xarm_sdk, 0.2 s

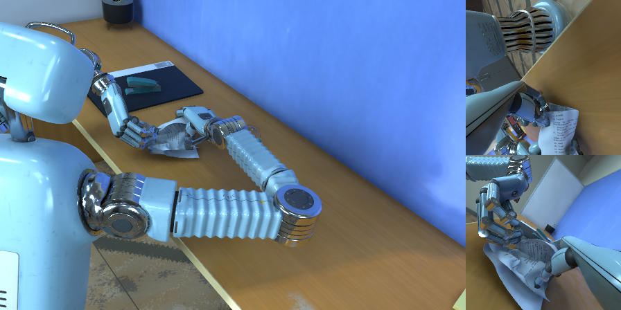R 601 -204 25, 17 21 -96, 82 52 26, 41, tips 17 65 128, 24 125 128, 6 121 126, -11 128 122, -28 131 106. L 554 -117 52, 48 -81 -34, 79 23 57, 0, tips 15 -79 127, 25 -90 128, 7 -91 128, -11 -90 122, -28 -93 106. Camera -467 -413 750, 81 5 -58, 13 -99 9
right.set_servo_cartesian([601.1, -204.5, 24.8, 164.9, -4.8, 123.6])
right.set_gripper_position(326)
right.move_thumb(16.7, 65.1, 127.7)
right.move_index(24.3, 125.0, 128.2)
right.move_middle(6.2, 121.1, 126.1)
right.move_ring(-11.5, 128.3, 122.4)
right.move_little(-27.7, 130.6, 105.8)
left.set_servo_cartesian([554.4, -117.3, 52.1, 120.8, 48.5, 54.7])
left.set_gripper_position(0)
left.move_thumb(15.0, -78.6, 126.5)
left.move_index(24.8, -90.0, 127.9)
left.move_middle(7.1, -91.2, 127.9)
left.move_ring(-11.5, -90.3, 122.1)
left.move_little(-27.9, -93.0, 106.4)

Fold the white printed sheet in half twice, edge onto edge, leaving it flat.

right.set_servo_cartesian([598.5, -206.0, 23.0, 166.0, -4.8, 123.6])
right.set_gripper_position(154)
right.move_thumb(16.6, 74.2, 125.3)
right.move_index(24.3, 112.7, 126.2)
right.move_middle(6.2, 108.4, 126.2)
right.move_ring(-11.5, 111.7, 122.4)
right.move_little(-27.7, 114.9, 105.8)
left.set_servo_cartesian([553.1, -117.3, 48.5, 119.8, 47.7, 54.0])
left.move_thumb(16.8, -89.5, 122.6)
left.move_index(22.8, -83.1, 125.5)
left.move_middle(6.4, -86.2, 126.2)
left.move_ring(-11.5, -90.2, 122.1)
left.move_little(-27.5, -92.3, 106.3)
